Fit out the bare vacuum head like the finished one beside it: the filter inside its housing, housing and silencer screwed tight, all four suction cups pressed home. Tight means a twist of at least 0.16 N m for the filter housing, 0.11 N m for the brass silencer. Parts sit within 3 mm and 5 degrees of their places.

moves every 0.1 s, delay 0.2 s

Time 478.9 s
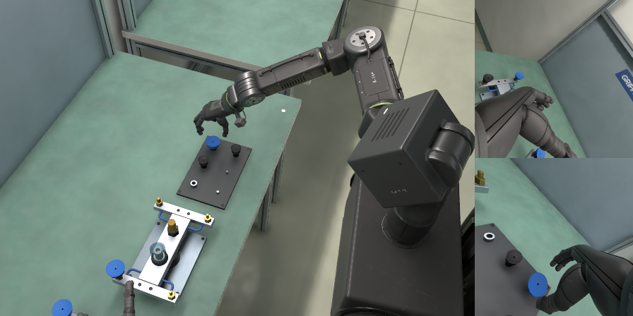C553 R486761474499600500402500520054t512506605i520573606m506573605r491534555l482533550e578688473 L449701326456506590581459543081t513510603i518411604m503411605r489410602l476412586e517726239

hold
hold
R500499498
hold
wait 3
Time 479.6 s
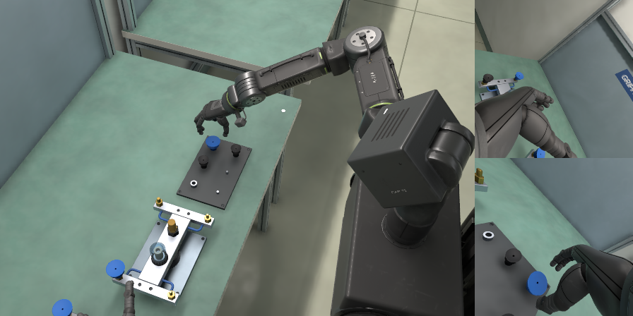C553 R486761474500600500402500520054t512506605i520573606m506573605r491534555l482533550e578688473 L449701326456506590581459543081t513510603i518411604m503411605r489410602l476412586e517726239

R500509496500501500500e494498501
R500518493500501499500e489500500
R500525493e486502500
R500525495e486504500
R501518498e490503500
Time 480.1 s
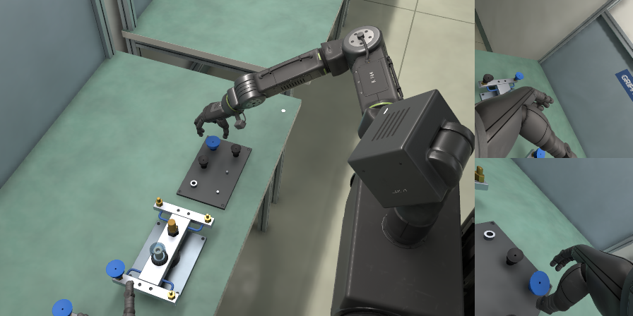C553 R486764472500600500402500521054t512506605i520573606m506573605r491534555l482533550e576688473 L449701326456506590581459543081t513510603i518411604m503411605r489410602l476412586e517725239

Re494501500
R501503499
hold
hold
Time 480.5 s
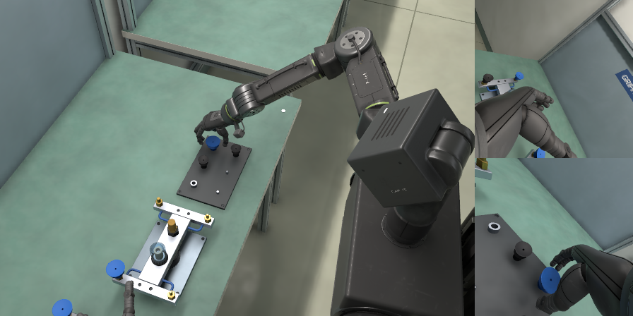C553 R486770472501600500402501521054t512506605i520573606m506573605r491534555l482533550e574689473 L449701326456506590581459543081t513510603i518411604m503411605r489410602l476412586e517725239

hold
Rt500504500i499496500m500495500
hold
Rt500504500i500496500m500495500
Rt500504500i500496500m500495500
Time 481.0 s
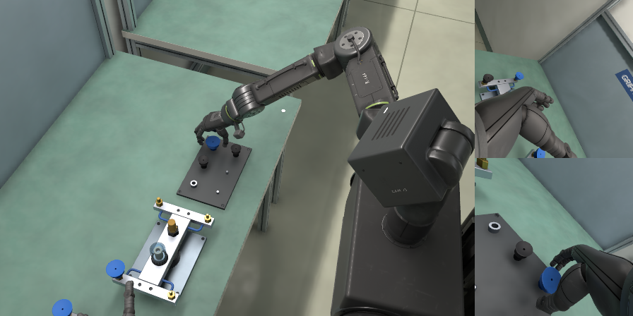C553 R486770472500600500402500521050t512508605i520571606m506570605r491534555l482533550e573689473 L449701326456506590581459543081t513510603i518411604m503411605r489410602l476412586e517725239

Rt500504500i500495500m500495500
Rt500504500i500495500m500495500
Rt500504500i500494500m500495500
Rt500504500i500494500m500495500
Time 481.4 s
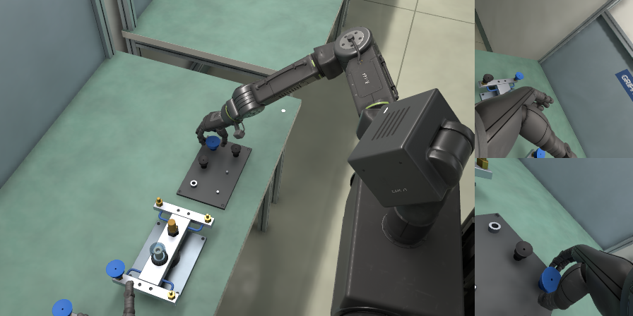C553 R486770472500600500402500521039t512513605i520565606m506564605r491534555l482533550e573689473 L449701326456506590581459543081t513510603i518411604m503411605r489410602l476412586e517725239

Rt500505500i500494500m500495500
Rt500500499i500493500m500494500
Rt500503499i500498499m500498499
Rt501509498i499497498m500497498r500500499l500500499
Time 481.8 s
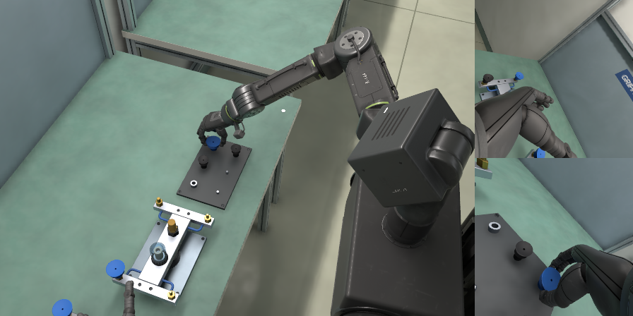C553 R486770472500600500402500521031t512516605i520559606m506559606r491534555l482533550e573689473 L449701326456506590581459543081t513510603i518411604m503411605r489410602l476412586e517725239

Rt501514498i499495498m500496498r500500497l500500498
Rm499495498
R501492499i499493499m499494498r500500498l501500498
R500480497r500500498l501500498
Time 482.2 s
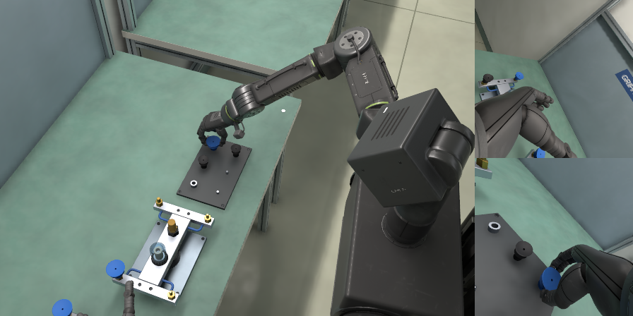C553 R486770472500600500402500521027t513519604i520558605m506558605r491534554l482533549e573689473 L449701326456506590581459543081t513510603i518411604m503411605r489410602l476412586e517725239

R495468489500497501500t500509498r500500498
R487460475500494501500r500500498l500500498
R479460461500490501500
R473463452501488501500r500500498l500500498
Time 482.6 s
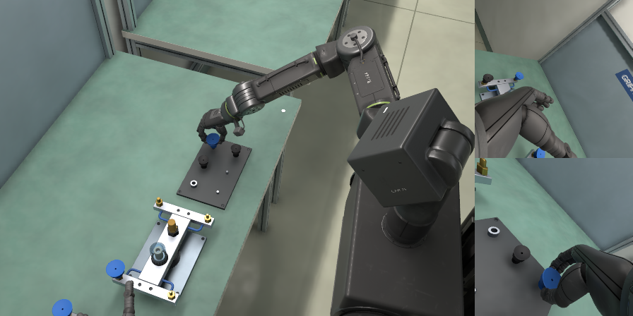C553 R485764470500600500402500520025t513520604i519557605m505557605r492534551l483533546e575687474 L449701326456506590581459543081t513510603i518411604m503411605r489410602l476412586e517725239

R470469446500486501500
R468473444500485501500t501510498i500493498m500494498r500501498l500501498e464489497 Le499500500
R467476442500485501500e458488495
R467479441500485501500e456487493
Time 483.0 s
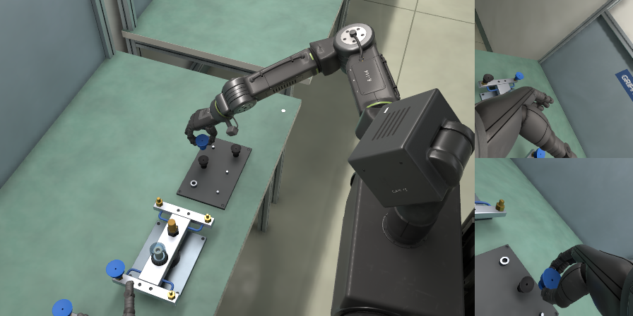C553 R477753456499600500400499507024t512520604i519556605m505557605r492534549l482533544e568685473 L449701326456506589581459543081t513510603i518411604m503411605r489410602l476412586e517725239

R467482440500485502500
R467485439500485502500t500510498i499495499m500495499r500501499l500501499
R467489440499485502500
R468493442499485501500
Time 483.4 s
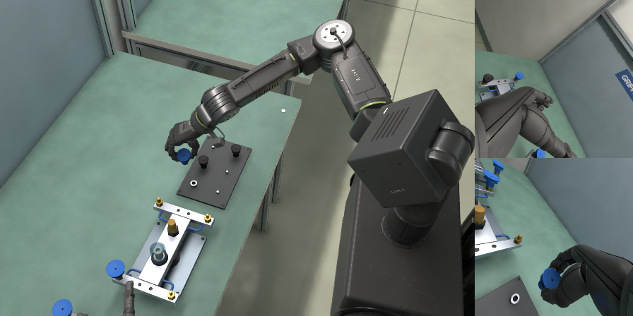C553 R466746437498600500400498490023t512520604i520555605m505556604r492535548l482534543e554682470 L449701326456506589581459543081t513510603i518411604m503411605r489410602l476412586e517725239

R473501451499487501500e456497481
R481510464500491501500
R489513478500494501500
hold
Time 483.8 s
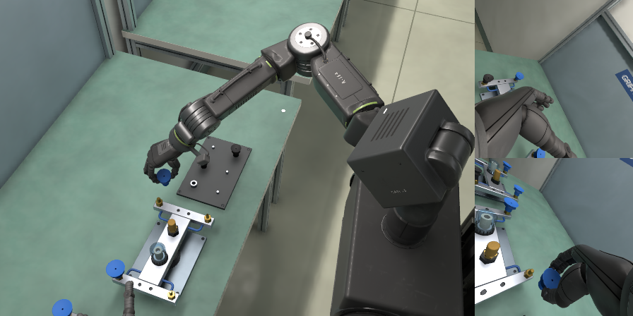C553 R457745419497600499403497475023t512520604i520555605m505556605r492536547l482535542e540681464 L449701326456506589581459543081t513510603i518411604m503411605r489410602l476412586e517725239

R500505496499499501500
hold
hold
hold
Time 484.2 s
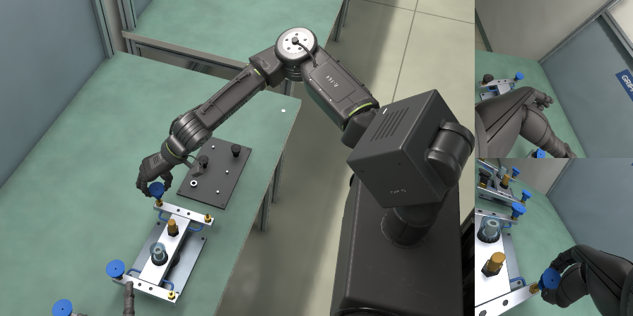C553 R455748415496600499404496472025t512520604i520556605m505557605r492536547l482535542e538682463 L449701326456506590581459543081t513510603i518411604m503411605r489410602l476412586e517725239

hold
hold
hold
R501499501
hold
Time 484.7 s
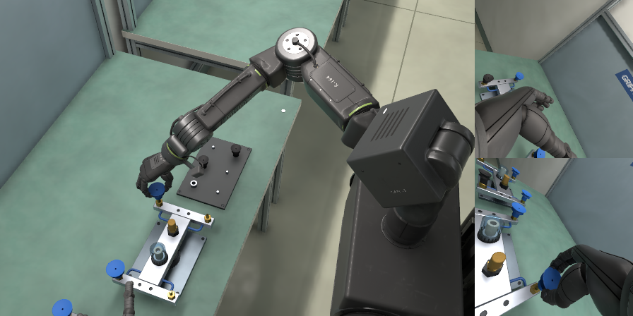C553 R455748415496600499404496472026t512519604i520557605m505557605r492536547l482535542e538682463 L449701326456506590581459543081t513510603i518411604m503411605r489410602l476412586e517725239

hold
hold
R501502499503500501500t502512498m500493497r500501499
R501504498504500502500
R501506497504500501500
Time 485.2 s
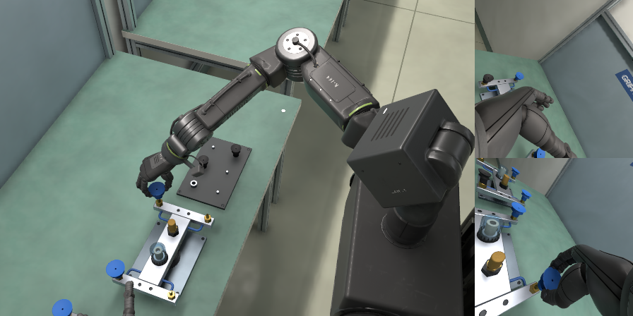C553 R455748416496600499404496472026t512518604i520557605m505557605r492536547l482535542e538682463 L449701326456506590581459543081t513510603i518411604m503411605r489410602l476412586e517725239

R501506498
R501507499
R501506500
R501504500
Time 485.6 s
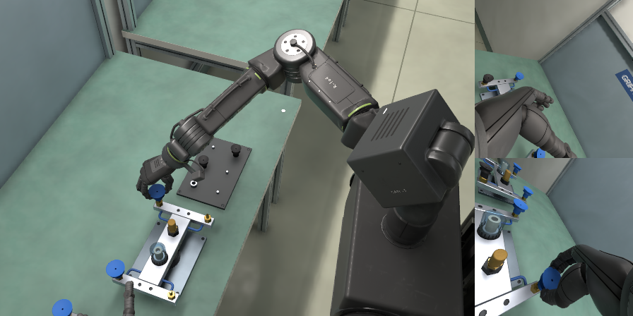C553 R455750415495600503404496472026t513518604i520557605m505557605r492536547l482535542e537683463 L449701326456506590581459543081t513510603i518411604m503411605r489410602l476412586e517725239

R501502500
hold
hold
R501504500t501517496i498491498m500492497
R501507500t501518496i498490498m500491497
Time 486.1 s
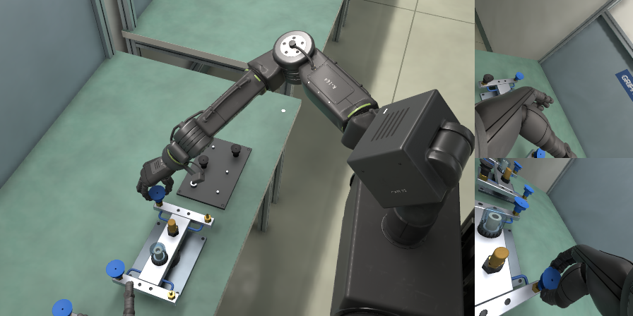C553 R455751415495600503404496472026t513518604i520557605m505557605r492536547l482535542e536683463 L449701326456506590581459543081t513510603i518411604m503411605r489410602l476412586e517725239

R501509500
R501511500i499490497
R501512500
R501514501
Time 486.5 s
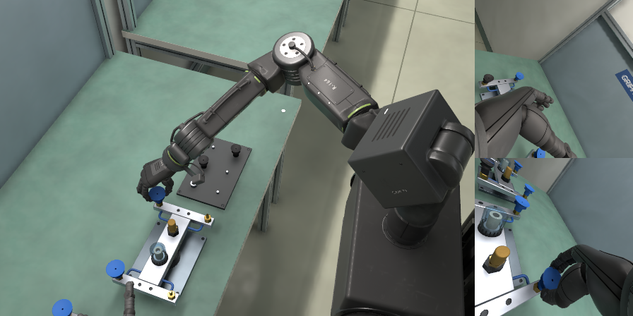C553 R455753415495600503404496472026t512519604i520557605m505557605r492536547l482535542e536684462 L449701326456506590581459542081t513510603i518411604m503411605r489410602l476412586e517725239

R501513501500500500500
hold
R501505501
R501501501
